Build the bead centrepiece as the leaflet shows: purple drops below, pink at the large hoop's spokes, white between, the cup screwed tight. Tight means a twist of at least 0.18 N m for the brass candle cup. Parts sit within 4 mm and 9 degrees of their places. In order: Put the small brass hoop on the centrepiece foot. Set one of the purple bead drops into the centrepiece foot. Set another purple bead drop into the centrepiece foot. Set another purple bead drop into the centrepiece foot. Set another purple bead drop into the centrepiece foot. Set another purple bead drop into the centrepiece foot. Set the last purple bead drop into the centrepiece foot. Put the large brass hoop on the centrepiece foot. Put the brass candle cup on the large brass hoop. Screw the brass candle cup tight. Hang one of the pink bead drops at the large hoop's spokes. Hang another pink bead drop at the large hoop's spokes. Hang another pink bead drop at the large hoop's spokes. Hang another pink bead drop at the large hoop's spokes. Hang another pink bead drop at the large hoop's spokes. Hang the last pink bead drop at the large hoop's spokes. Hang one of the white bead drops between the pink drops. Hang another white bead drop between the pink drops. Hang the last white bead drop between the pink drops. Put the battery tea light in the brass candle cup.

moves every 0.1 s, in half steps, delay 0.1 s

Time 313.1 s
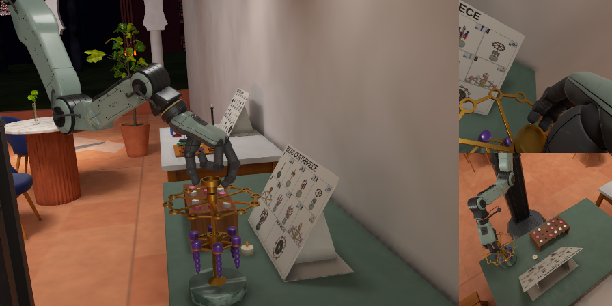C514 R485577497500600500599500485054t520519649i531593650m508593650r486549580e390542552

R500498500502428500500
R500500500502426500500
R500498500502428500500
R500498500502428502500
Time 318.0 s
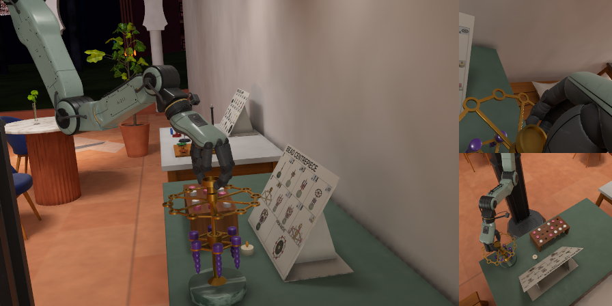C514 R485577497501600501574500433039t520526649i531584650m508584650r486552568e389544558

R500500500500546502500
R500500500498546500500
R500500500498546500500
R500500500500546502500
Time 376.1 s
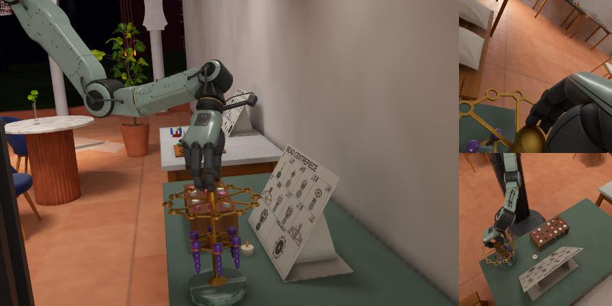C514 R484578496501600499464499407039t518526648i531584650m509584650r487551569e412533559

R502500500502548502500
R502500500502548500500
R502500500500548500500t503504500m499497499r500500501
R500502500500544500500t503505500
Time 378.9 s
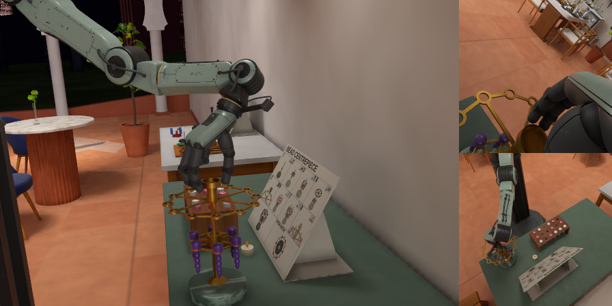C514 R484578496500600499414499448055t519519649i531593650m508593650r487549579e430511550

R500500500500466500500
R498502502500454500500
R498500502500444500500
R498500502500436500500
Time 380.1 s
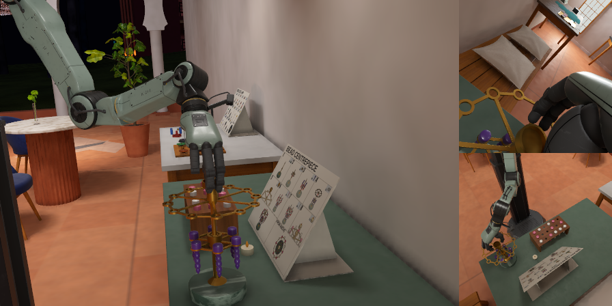C514 R485578497500600500528500404055t519519649i530593650m508593650r487549580e397542561

R500502498502434498500
R500502498502434498500
R500500500502434498500
R500502500502436500500
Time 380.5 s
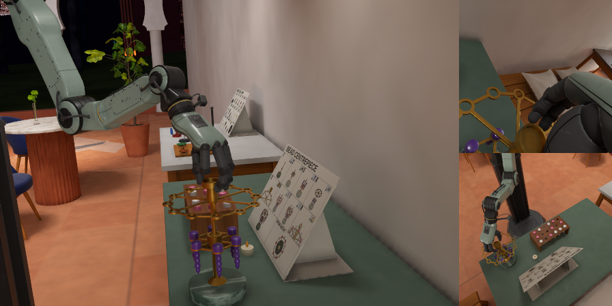C514 R485578497500600500572500431055t519519649i530593650m508594650r487549580e390545559

R502502498502436500500
R502500498502434500500
R502500498502432500500
R500502500502432500500
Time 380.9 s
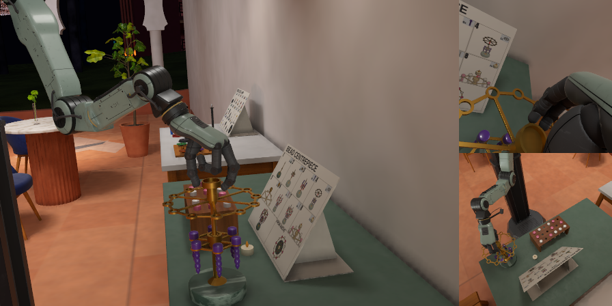C514 R485578497500600499597500475055t519519649i530593650m508594650r487549580e390543553

R500500500504430499500
R500498500504428499500
R502498498502428500500
R502500500502428502500
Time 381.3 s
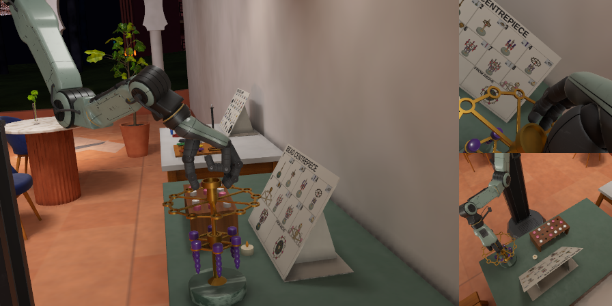C514 R484578497500600499596500529055t519519649i530593650m508594650r487549580e395536542

R500498500502430502500
R500496500502432502500
R500496502502442502500
R500498502502456500500
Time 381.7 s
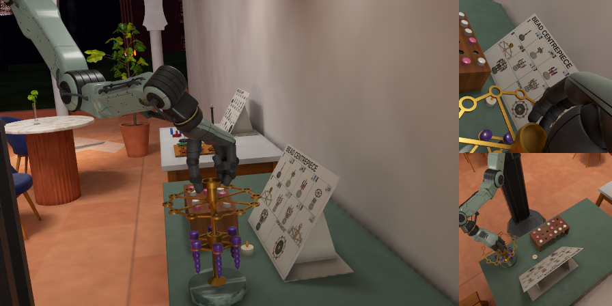C514 R484578497500600500567500574055t519519649i530593650m508594650r487549580e406523531

R498498500502472500500
hold
hold
hold
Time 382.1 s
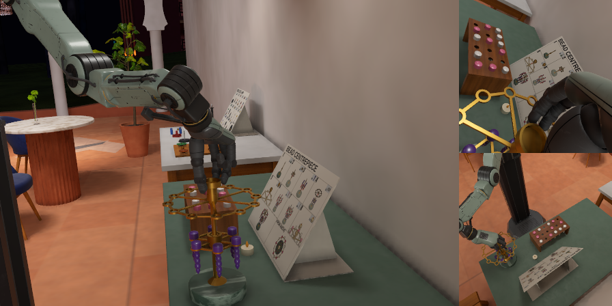C514 R484578497500600501548499588055t519519649i530593650m508594650r487549580e412515526

Ri500499500m500499500
Rt500504500i500496500m500496500
Rt500508500i500492500m500492500
Rt500510500i500490500m500490500
Rt500511500i500490500m500489500
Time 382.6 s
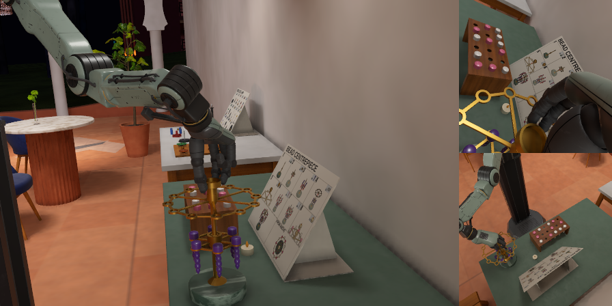C514 R484578498500600501548499588047t519523649i530589650m508589650r487549580e412515527

Rt500499500i500499500m500499500
R500500500t501504499i500497499m500498498r500500499
Rt501511497i499495498m500496497r500500496
Rt501514497i499493498m500494498
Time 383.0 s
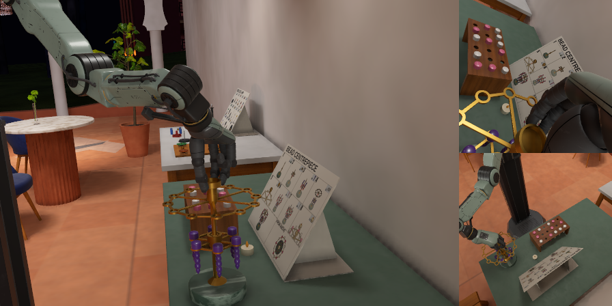C514 R484578498500600501548499587040t519526649i531585650m508585650r487549579e412515527

Rr500500496
Rt501514497i499491498m500492498r500500497
Rr500500497
Rr500501497
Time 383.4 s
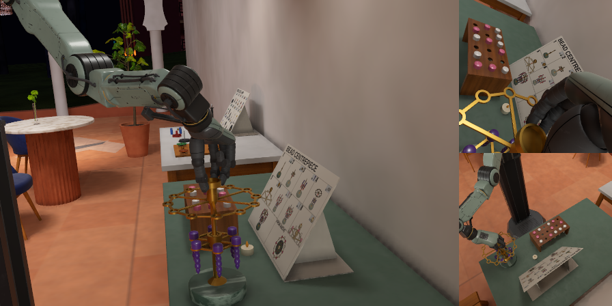C514 R484578498500600501549499587038t520527648i531584650m508584650r487549574e412515527

hold
Rr500501497
hold
Rr500501497
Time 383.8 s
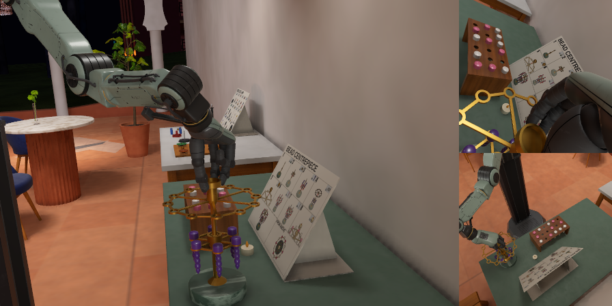C514 R484578498500600501549499587038t520527648i531584650m508584650r487550570e412515527

hold
hold
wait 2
R498498500
R498496500
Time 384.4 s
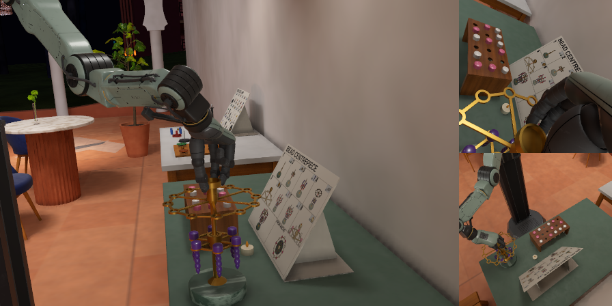C514 R484578498500600501549499587038t520527648i531584650m508584650r487551568e412515527

hold
hold
R498498500500504500500
R498498500500510500500
R498498500500516500500
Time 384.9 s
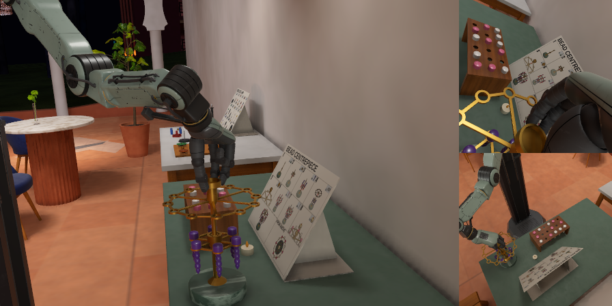C514 R484578498500600501550499587038t519527648i531584650m508584650r487551568e411515527

R500500500500520500500
R500500500500522500500
R500500500498524500500
R500500500498524500500
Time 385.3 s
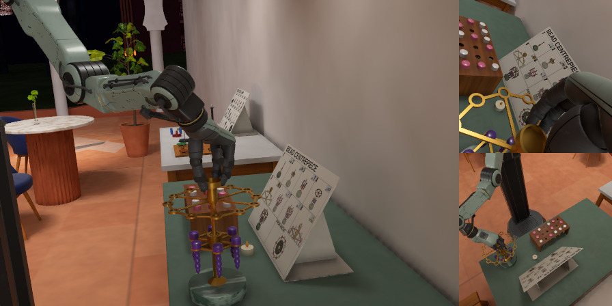C514 R484578498500600501561499579037t516527648i531583650m509584650r487551568e408520529

R500500498500522500500t507514498i499493499r500501499
R500500498500518500500
R500502498500514500500
Rt509514498
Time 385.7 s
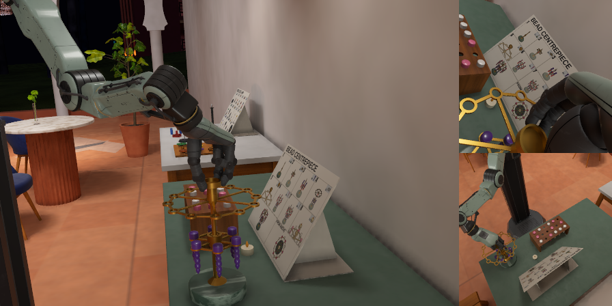C514 R484578498500600501573500569037t515527648i532583650m509584650r487552567e404525532

R500502500500504500500
hold
Rt510514498
hold
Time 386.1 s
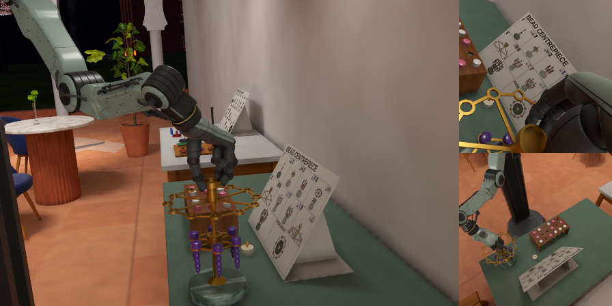C514 R484578498500600501575500566037t516527648i532583650m509584650r487552567e403526533

R500502500500506500500
R500502500500512500500
R500502500500518500500t510514497i497493498
R500502500500522500500
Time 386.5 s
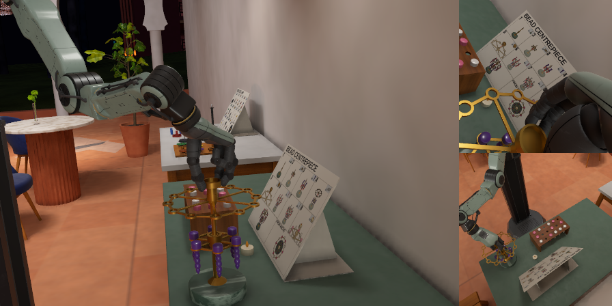C514 R484578498500600501577500564037t517527649i532583650m509584650r487552567e403527533

R500502500500526500500
R500502500500526500500
R500502500500520500500
R500502500500514500500
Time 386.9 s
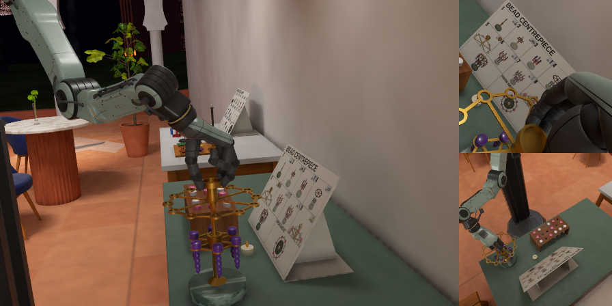C514 R484578498500600501587500550037t518527648i531583650m509584650r487552567e399531537

R500502500500508500500
hold
hold
Rt510518496i498491498m499491497r500500501
Rt510525494i498487497m499488496
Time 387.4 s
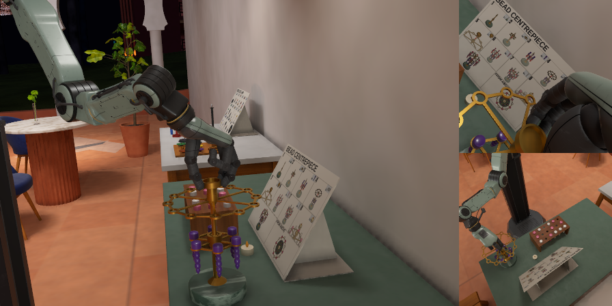C514 R484578498500600501589500545037t518527648i531584650m508584650r487552567e398532538

Rt510526493
Rt511526493i498486497m499487496
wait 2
R500502500500506500500
R498502500500512500500
R498502500500516500500
R500502502500520500500
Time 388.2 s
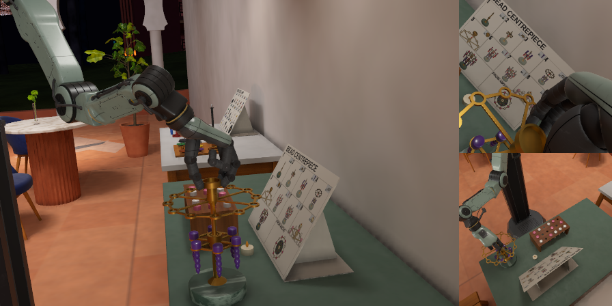C514 R484578497500600501591499541036t518528648i531584650m508583650r487552568e398533539

R500502502500520500500
R500502502500520500500
R500502502500518500500
R500502500500514500500
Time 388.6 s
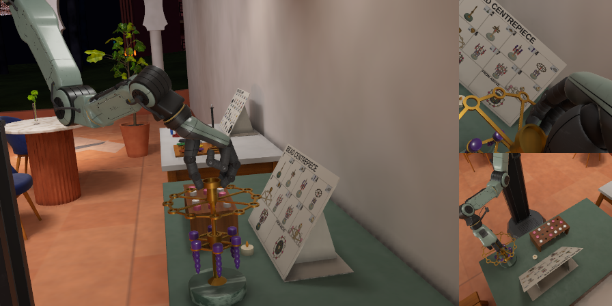C514 R484578498501600501596499529036t517528648i531583650m508583650r487552568e396535541

Rt514527493i497486496r500500499
hold
hold
Rt508514497i499493498m500494498
R500500500t499500500i501500500m500499500r500500501
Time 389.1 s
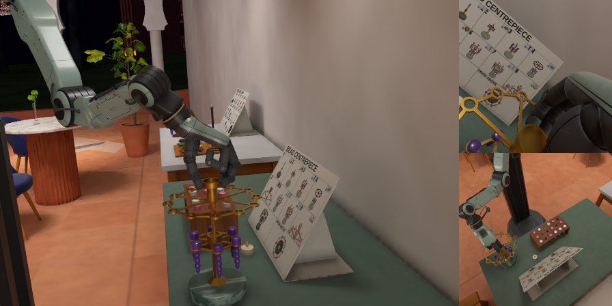C514 R484578498501600501596499526036t516528648i531583650m508583650r487552567e395536542

Rt500499500i500501500m500501500
hold
R498500500t502500500i499501500m500501500
Rt502499500m500501500
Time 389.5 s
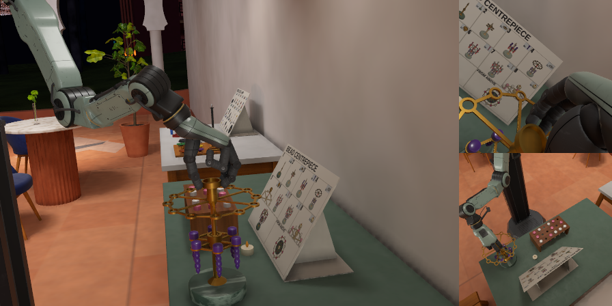C514 R484578498501600501597499525040t515525648i532585650m508585650r487552568e395536542

Rt502495500i500505500m500505500
Rt503492500i499509500m500509500r500498505
Ri499509500r500499506
Rt501497500i500504500m500503500r500499506
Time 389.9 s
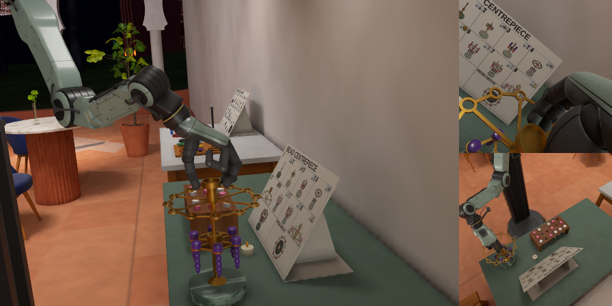C514 R484578497501600501597499525053t518520648i531592650m508592650r487550571e394537543

Rt501501500i500499500m500499500r500499506
R500496500500502500500t501500500i500499500m500500499r500498505
R500490500m500500499r500499504
R500476502500504500500i500501500m500501500
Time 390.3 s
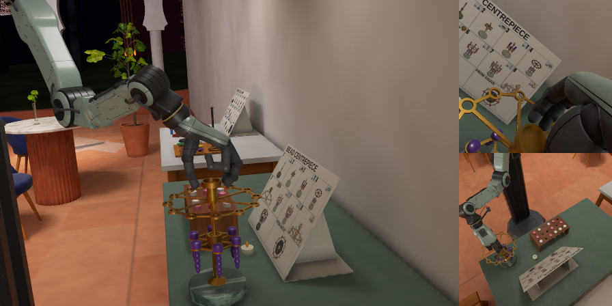C514 R484577497501600501597499524056t519519648i531594650m508594649r487549578e394537543

R500462502500510500500
R501460504500514498500
R500464510500514498500
R498474512500512498500
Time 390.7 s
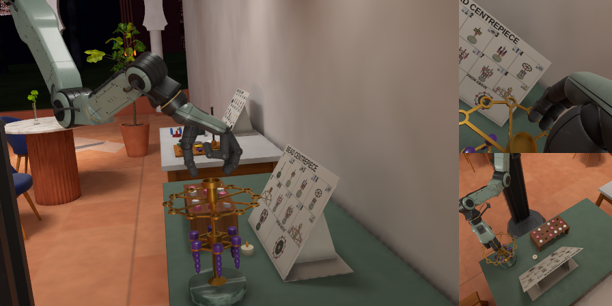C514 R484570498502600501599498516057t520518648i531594650m508594650r487549580e394537544

R500486510500508498500
R499494506
R500498502
hold
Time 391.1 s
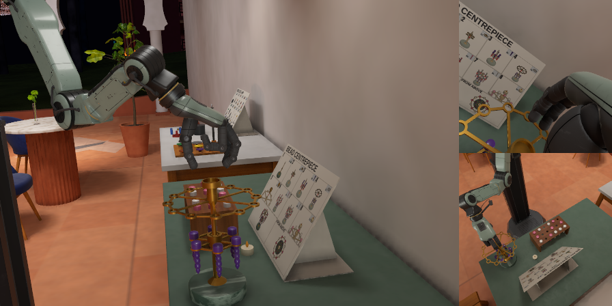C514 R484567500503600500599497511057t520518648i531594650m508594650r487549580e393539546

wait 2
Rt500498501i500502501m500499500
Rt500491502i497510502m499486494
Rt500481501i494521501m498466473
Rt500475499i491524498m499462451
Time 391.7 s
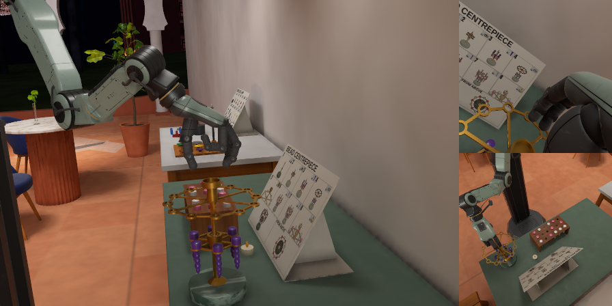C514 R484567500503600500599497511060t519515649i530599651m508590648r487549580e393539546

Rt500479497i493518496m501477456
Ri495509497m501494472
Ri498503499m501499488
Rm501500494
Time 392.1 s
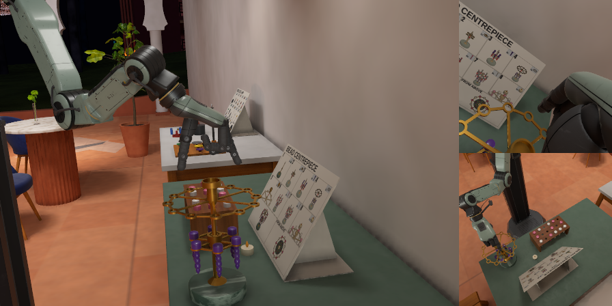C514 R484567500503600500599497511080t519488648i521622649m507553595r487549580e393539546

hold
Rt500502501i500498501m500500499
R498500502500502500500t500501501i500499501
R499500506500504500500t500504501
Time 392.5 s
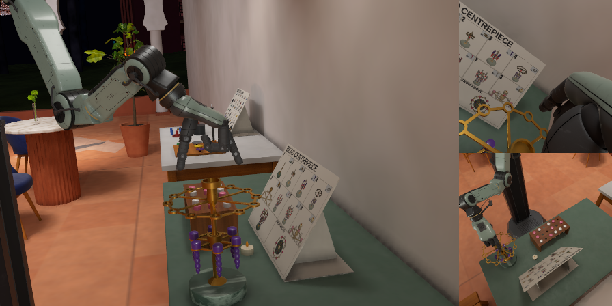C514 R484567500503600500599497511081t519488648i520624649m508553590r487549580e393539546

R500500514500506500500t500504501i499498501
R499500520500510500500t500504501i499494501
R498502527500514500500t500510502i500487503m500500498r500500499
R499500533500514500500t500502500i500501500m500500501r500499500
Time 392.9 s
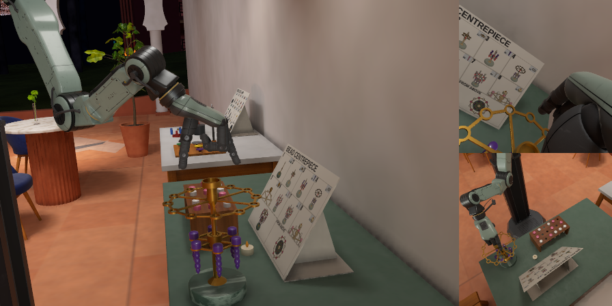C514 R484567503503600500600497504072t519493649i519616651m508553589r487549580e392540548

R499500533500514500500t500503499i500505498m500500501
R497502535500516500500t500504499i500503498m500500501r500500501
R497502535500516500500t500508500i500496499
R498502537500516500500t500510500i500497498
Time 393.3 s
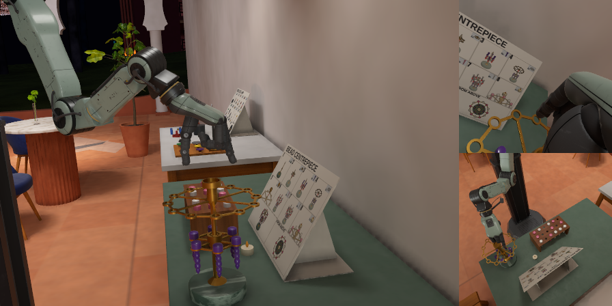C514 R484567511503600500600497492063t520500649i520611652m508553590r487548580e389544555

R496502541500518500500t500510500
R497502545500518500500t500510500i500497499
R498504549500518500500t500510500i500493500
R496504553500518500500t500510500i500490500
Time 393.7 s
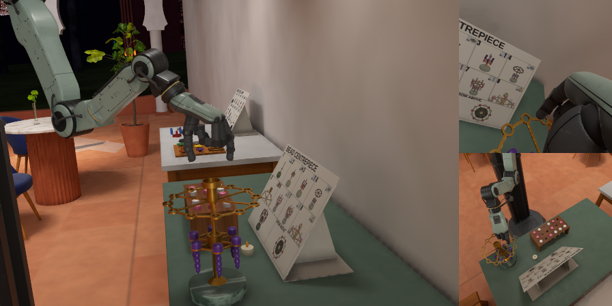C514 R483568520503600499598497479048t520512649i520607650m508553590r487548580e385547562

R496506563500522500500t500509500i500489500
R496512576500524500500t500509500i500490500
R494520580500524500500t500508500i500490500
R494530578500522500500t500502500i500490500
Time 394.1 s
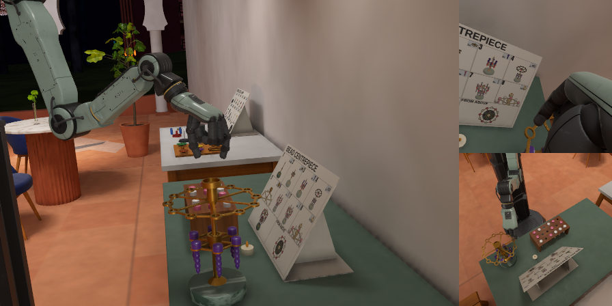C514 R482570535503600499592497462030t520524649i520594650m508553590r487548580e380550571

R496548567500518500500t500502500i500495500
R498566553502512502500t500500499
R499578543502510502500t501508499i501492499m500500498r500500498
R498580539500508500500t500501500i500497500m499500500r500500499
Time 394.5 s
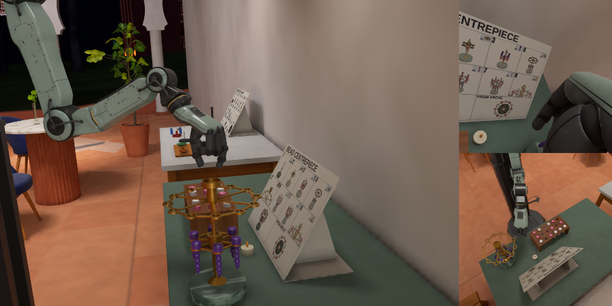C514 R482582549502600499587498450023t520527648i520587650m508552590r487548580e372552578

R496580541500508498500t500505499i500494499m500500499
R497576543500508498500t499497500i499502500m500500501r500500501
R494570550500506500500
R493566556500504500500
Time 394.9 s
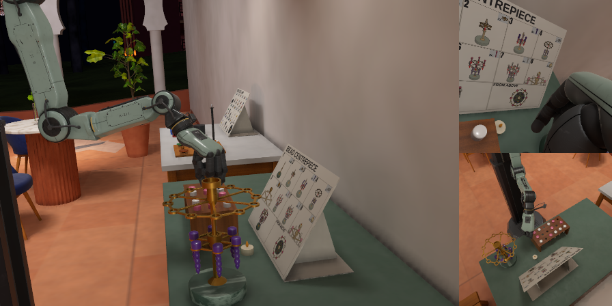C514 R481599558502600499583497445019t520530648i520583650m508552589r487548579e367553581

R495564545500504500500
R498560525
R500546510
R501530504
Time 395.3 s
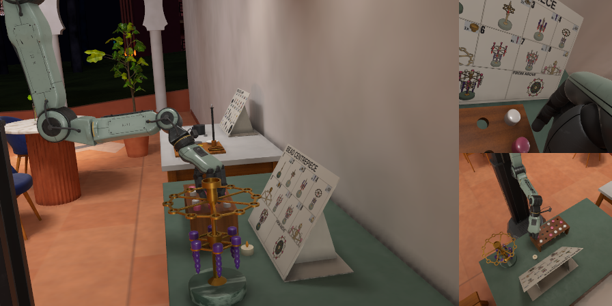C514 R480613566502600498582497443021t519528648i520584650m508552589r487548580e365553582

R500514500
R500504500
hold
R500500500
hold
